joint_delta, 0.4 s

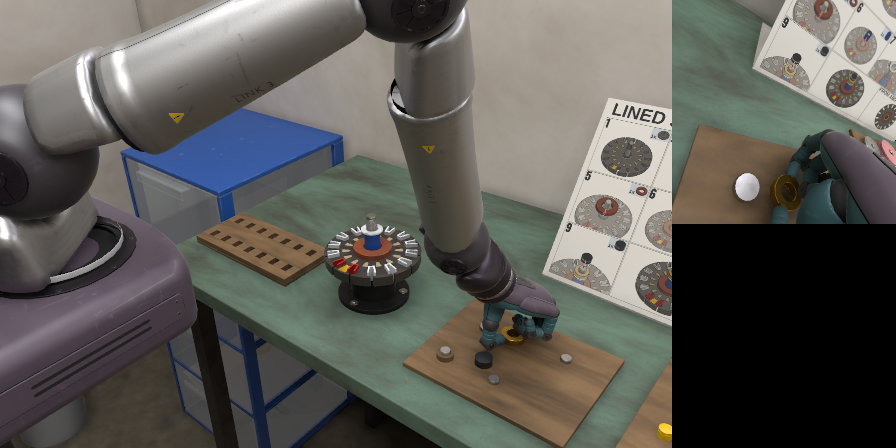R joints 50 69 23 98 22 -22 -45, 531 -249 6, 0 0 -100, 91 -42 0, 17, tips 17 24 106, 18 68 107, 6 44 70, -9 40 62, -21 39 56. Torso joints 826. Base. Camera -128 -538 592, 64 60 -48, 66 -75 -6

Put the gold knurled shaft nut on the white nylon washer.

R477410489545559532493485t500505499i501493498m500500496r499500496l500501497
